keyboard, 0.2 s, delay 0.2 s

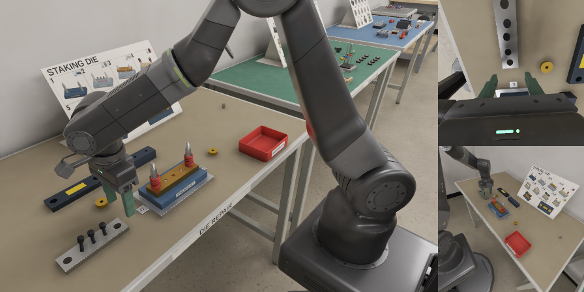R -224 478 496, 0 100 -1, -77 1 63, 60. Base. Camera 544, 0 54 84, 100 0 0

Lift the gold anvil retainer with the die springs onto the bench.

> d28 r4 w35
